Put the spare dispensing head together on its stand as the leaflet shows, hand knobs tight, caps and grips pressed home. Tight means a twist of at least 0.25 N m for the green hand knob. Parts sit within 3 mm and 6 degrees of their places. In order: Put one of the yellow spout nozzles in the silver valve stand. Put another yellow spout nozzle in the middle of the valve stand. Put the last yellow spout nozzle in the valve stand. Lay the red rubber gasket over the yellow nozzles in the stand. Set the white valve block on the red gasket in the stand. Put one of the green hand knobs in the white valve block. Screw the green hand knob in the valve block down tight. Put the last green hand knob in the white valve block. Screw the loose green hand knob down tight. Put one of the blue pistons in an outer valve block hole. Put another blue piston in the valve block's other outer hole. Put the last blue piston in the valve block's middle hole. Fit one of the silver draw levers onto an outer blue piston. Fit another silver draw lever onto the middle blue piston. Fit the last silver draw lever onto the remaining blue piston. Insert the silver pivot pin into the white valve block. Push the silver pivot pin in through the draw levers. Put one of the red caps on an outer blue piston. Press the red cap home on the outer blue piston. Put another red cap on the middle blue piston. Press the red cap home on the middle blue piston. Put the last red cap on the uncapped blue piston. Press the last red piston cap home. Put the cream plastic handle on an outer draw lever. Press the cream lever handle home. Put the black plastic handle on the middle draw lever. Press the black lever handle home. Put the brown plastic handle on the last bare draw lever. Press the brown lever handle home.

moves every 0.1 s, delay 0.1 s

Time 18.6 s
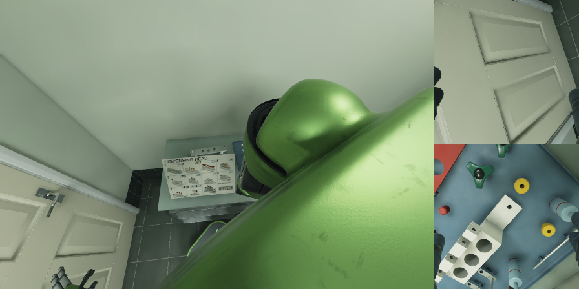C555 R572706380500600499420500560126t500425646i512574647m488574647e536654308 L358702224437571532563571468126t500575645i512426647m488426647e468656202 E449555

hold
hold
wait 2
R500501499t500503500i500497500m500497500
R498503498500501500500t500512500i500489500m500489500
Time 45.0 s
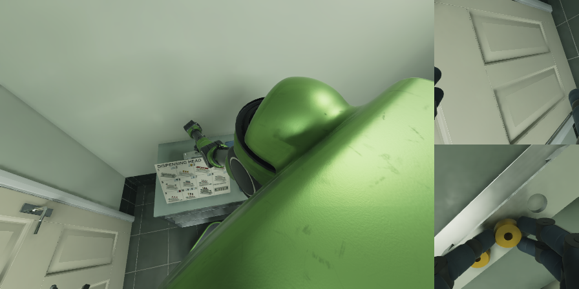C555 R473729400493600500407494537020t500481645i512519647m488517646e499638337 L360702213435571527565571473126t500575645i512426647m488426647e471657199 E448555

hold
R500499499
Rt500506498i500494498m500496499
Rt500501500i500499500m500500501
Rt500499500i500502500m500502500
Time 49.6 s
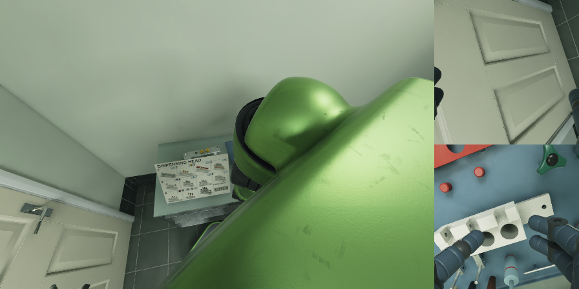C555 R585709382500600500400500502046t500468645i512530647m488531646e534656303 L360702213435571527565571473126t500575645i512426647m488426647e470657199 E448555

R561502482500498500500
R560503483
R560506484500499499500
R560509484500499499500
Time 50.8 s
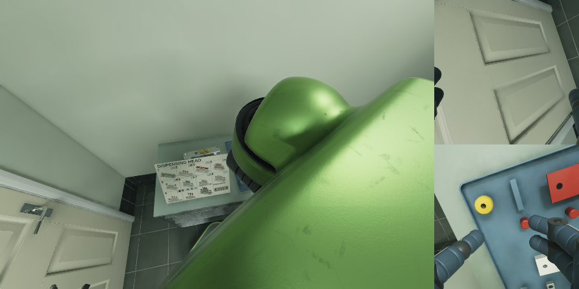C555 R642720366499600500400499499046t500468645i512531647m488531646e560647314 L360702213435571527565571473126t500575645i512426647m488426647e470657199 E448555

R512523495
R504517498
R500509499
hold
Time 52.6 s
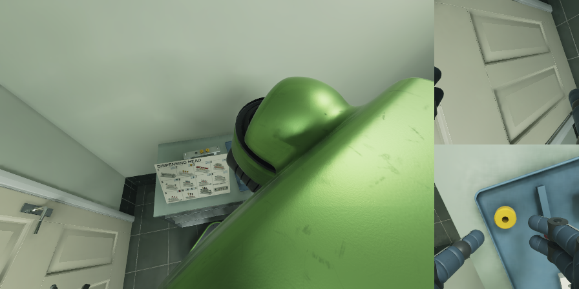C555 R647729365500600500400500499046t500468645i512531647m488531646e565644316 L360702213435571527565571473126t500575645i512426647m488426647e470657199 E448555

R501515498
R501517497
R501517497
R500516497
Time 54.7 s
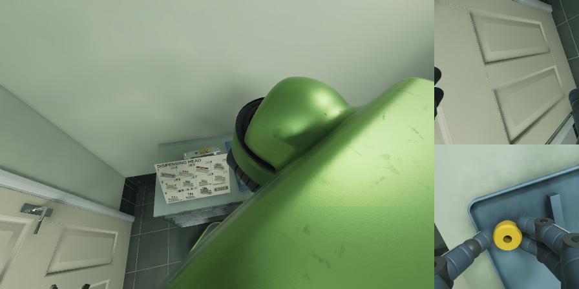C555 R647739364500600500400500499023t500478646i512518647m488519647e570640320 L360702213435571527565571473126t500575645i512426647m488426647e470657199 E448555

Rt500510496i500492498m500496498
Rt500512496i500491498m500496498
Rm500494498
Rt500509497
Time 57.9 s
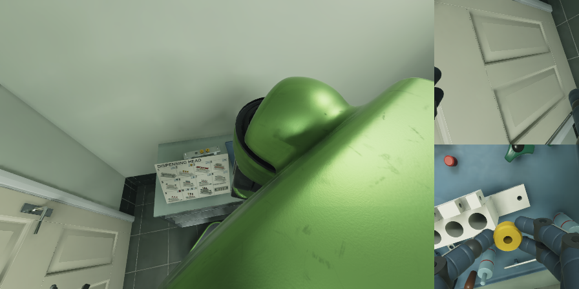C555 R562709392501600500400501503020t500480645i512517647m488518646e530655307 L360702213435571527565571473126t500575645i512426647m488426647e470657199 E448555

R440499517500503501500t500512496i500490496m500491497
R439501517i500489496
R438502516500503501500t500511496i500490496m500492497
R437502515t500512496i500489496m500491497
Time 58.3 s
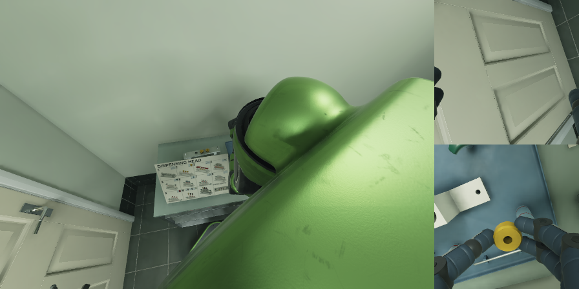C555 R542710397501600500400501506020t500480645i512517647m488518646e526654312 L360702213435571527565571473126t500575645i512426647m488426647e470657199 E448555

R437501513501503501500
R437502511500504501500
R438502509500505501500
R439503506500505501500
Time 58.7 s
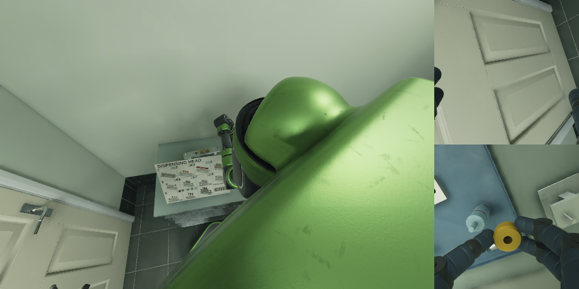C555 R522711401501600500401501511020t500480645i512517647m488518646e520652319 L360702213435571527565571473126t500575645i512426647m488426647e471657199 E448555

R438503503500506501500
R437504499500507502500
R437506496500508502500
R438507495500508502500
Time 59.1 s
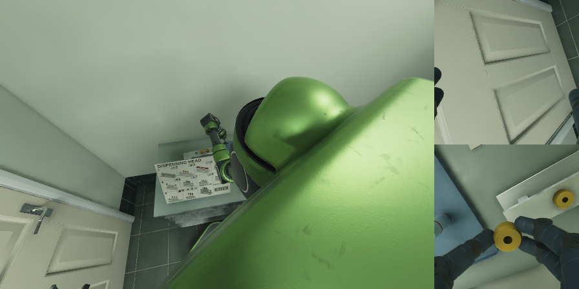C555 R501712402500600500402500518020t500480645i512517647m488518646e513649324 L360702213435571527565571473126t500575645i512426647m488426647e471657199 E448555

R440508494500508502500
R441508494499509502500
R441508493499509502500
R441508492500509502500
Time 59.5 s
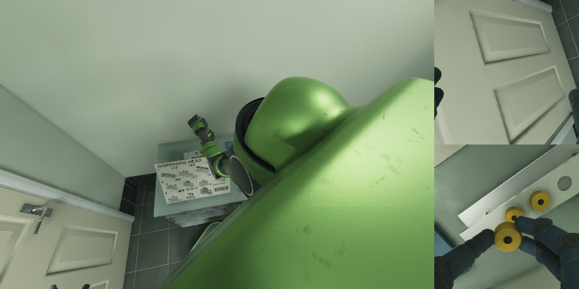C555 R481715400498600500404498527020t500480645i512517647m488518646e505644330 L360702213435571527565571473126t500575645i512426647m488426647e471657199 E448555

R446507491500508502500
R455506491500507501500
R467504493500505501500
R479502495
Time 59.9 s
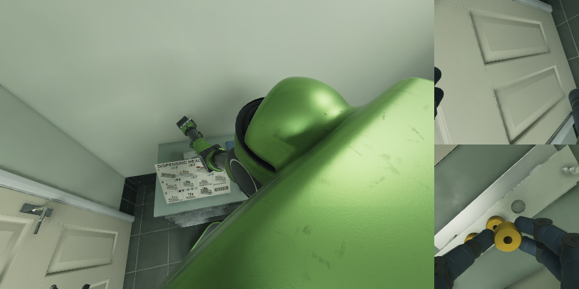C555 R466718398498600500406498535020t500480645i512517647m488518646e496639334 L360702213435571527565571473126t500575645i512426647m488426647e471657199 E448555

R489501496
R496499498500501501500
hold
hold
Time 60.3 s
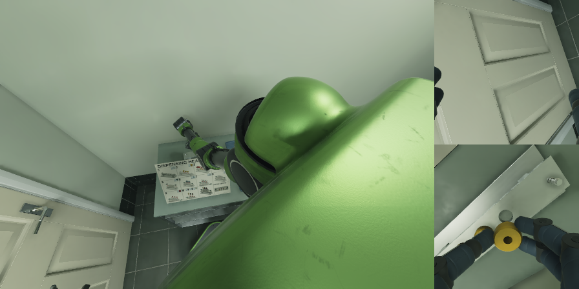C555 R463718397497600500407497537020t500480645i512517647m488518646e495637335 L360702213435571527565571473126t500575645i512426647m488426647e471657199 E448555

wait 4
R502500499
hold
hold
R501499499
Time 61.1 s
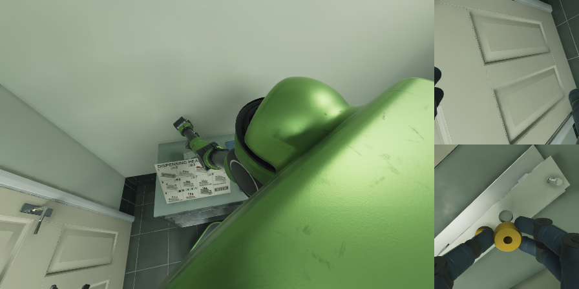C555 R463718397497600500407497537020t500480645i512517647m488518646e495638335 L360702213435571527565571473126t500575645i512426647m488426647e471657199 E448555

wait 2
R500501499 L501502499
R500507499e499507502 L501508499e499509500
R500516499e499516501 L501517499e499517500
R501522499e500524501 L500522499e499524500
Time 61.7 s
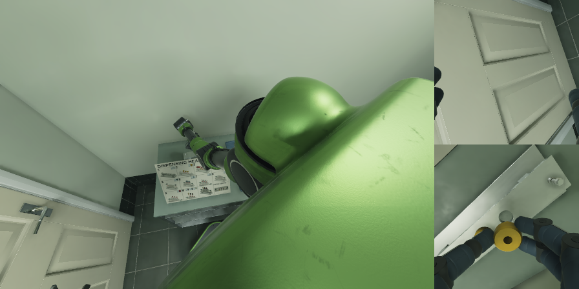C555 R463720397497600500407497537020t500480645i512517647m488518646e495639335 L360704213435571527565571473126t500575645i512426647m488426647e471658199 E448555

R501521499e500522501 L500521499e499523500
L500513499
R501506499
hold
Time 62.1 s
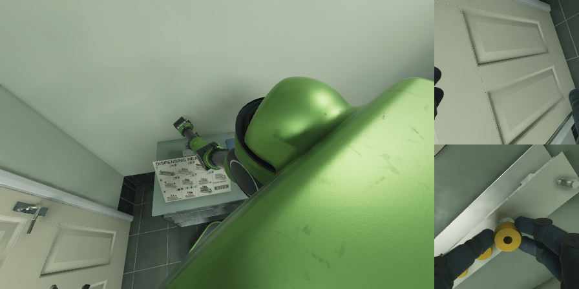C555 R464719391497600500407497538020t500480645i512517647m488518646e495638328 L360702207435571527565571472126t500575645i512426647m488426647e471657193 E448555

R501500499 L501501499
hold
hold
hold
hold
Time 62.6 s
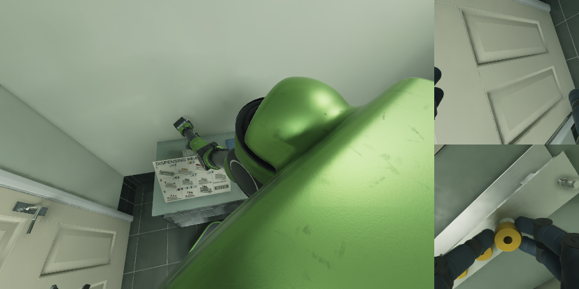C555 R464719391497600500407497538020t500480645i512517647m488518646e495637328 L360702207435571527565571472126t500575645i512426647m488426647e470657193 E448555

R500500499
R500502498
R500503498
R500504499
R500504500
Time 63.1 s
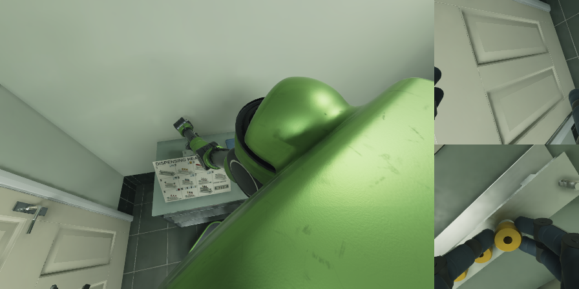C555 R464720391497600500407497537020t500480645i512517647m488518646e495637329 L360702207435571528565571472126t500575645i512426647m488426647e471657193 E448555

R501504500
R501504499
R501503499
R501502499
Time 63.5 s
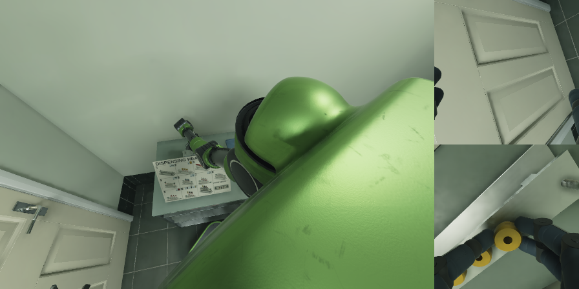C555 R464721391497600500407497538020t500480645i512517647m488518646e494637329 L360702207435571528565571472126t500575645i512426647m488426647e471657193 E448555

hold
hold
hold
Rt500509497i500492498m500493498
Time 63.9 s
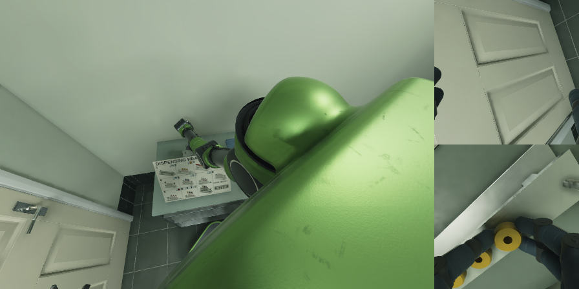C555 R464722391497600500407497538020t500480645i512517647m488518646e494636329 L360702207435571527565571472126t500575645i512426647m488426647e471657193 E448555

Rt500503499i500497499m500497499
Rt500499500i500501500m500501500
Rt500498500i500502500m500502500
Rt500497500i500503500m500503500
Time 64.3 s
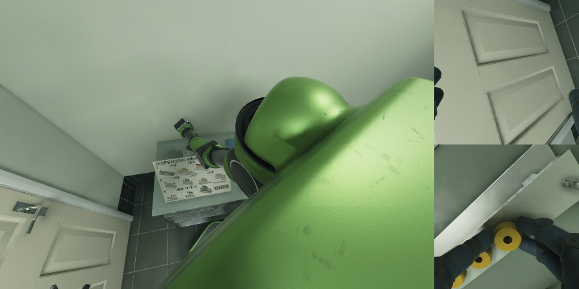C555 R464722391497600500407497538023t500478645i512518647m488520646e494636329 L360702207435571527565571472126t500575645i512426647m488426647e471657193 E448555

Rt500497500i500503500m500503500
Rm500503500
Ri500504500m500502500
hold
hold
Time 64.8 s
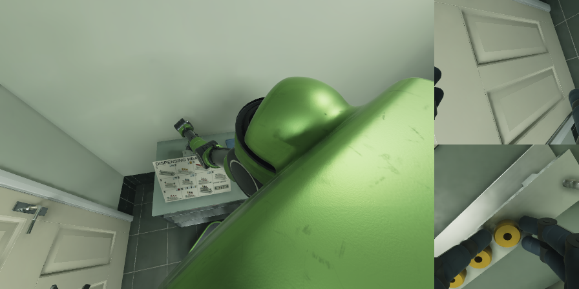C555 R464722391497600500407497538030t500476645i512522647m488523646e494636329 L360702207435571528565571472126t500575645i512426647m488426647e471657193 E448555

Rm500501500
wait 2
R501498499500498500500
R501495499500496500500
R501491499500493499500
R501486499500490499500
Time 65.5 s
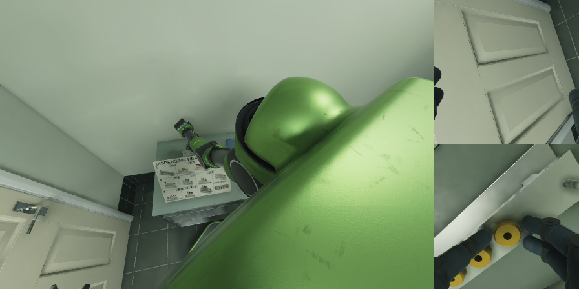C555 R464721391497600500406497535031t500476645i512524647m488524646e495637329 L360702207435571527565571472126t500575645i512426647m488426647e471657193 E448555

R501480499501485498500
R502475499501481498500
R506472500501478498500
R513472500500478498500
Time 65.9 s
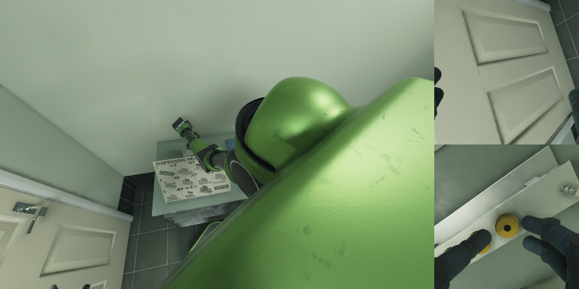C555 R464715391499600500402499519031t500475645i512524647m488524646e496640324 L360702207435571527565571472126t500575645i512426647m488426647e471657193 E448555

R529476502500481498500
R544482505500486499500t500495500i500504499m500504500
R558490508500491499500t500487500i500513499m500512500
R563494510501493500500m500512500
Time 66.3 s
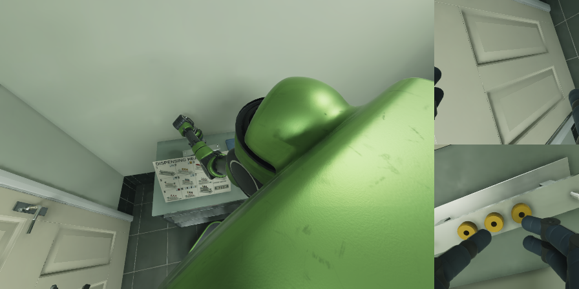C555 R474707392500600500400500498035t500473645i512525647m488526646e504646319 L360702207435571528565571472126t500575645i512426647m488426647e471657193 E448555

R566496510500495499500i500509500
R565496511501495499500
R565494510500496499500
R565494508500496500500
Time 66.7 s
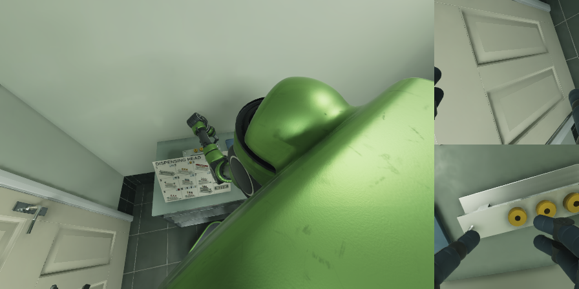C555 R494706396500600500400500492056t500463645i512536646m488536646e512649315 L360702207435571528565571472126t500575645i512426647m488426647e470657193 E448555

R565494503500498500500
R565495498501500500500
R563496492501503499500
R561496488501505499500
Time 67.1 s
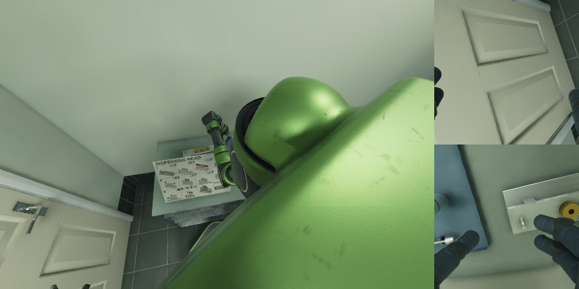C555 R515705397500600500401500490056t500463645i512536646m488536646e520652311 L360702207435571528565571472126t500575645i512426647m488426647e470657193 E448555

R559498483500508499500
R558499479500510499500
R558499474500512500500
R558498471500513500500
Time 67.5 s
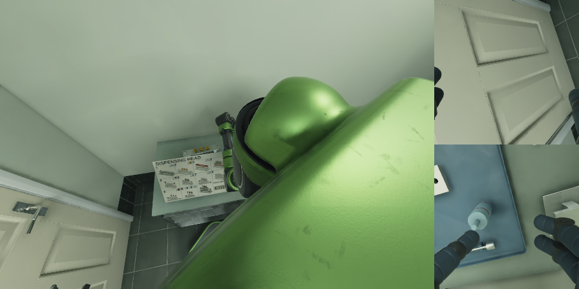C555 R535704392500600500400500499056t500463645i512536646m488536646e525654305 L359702207435571528565571472126t500575645i512426647m488426647e470657193 E448555

R559499469500513500500
R559501469500513499500
R558503469500513499500
R557504470500514499500
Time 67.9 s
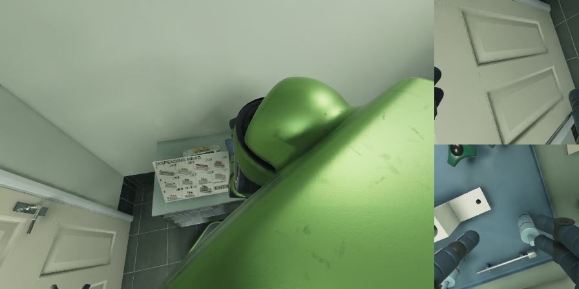C555 R554704382500600500401500513056t500463645i512536646m488536646e529656298 L359702207435571528565571472126t500575645i512426647m488426647e470657193 E448555

R557504470500515499500
R557504469500517499500
R553506468500519499500
R547510467500521500500
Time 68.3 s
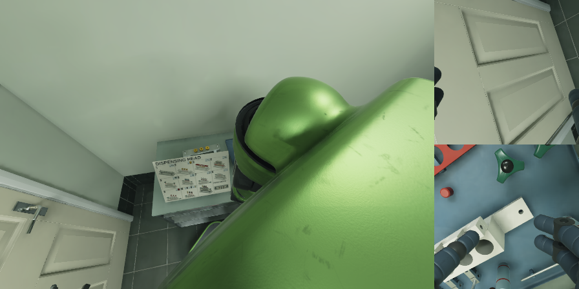C555 R572706373500600500405500530056t500463645i512536646m488536646e531656295 L359702207435571528565571472126t500575645i512426647m488426647e470657193 E448555

R540513467500522500500
R534514468500523500500
R529513470500523499500
R526513472499523499500
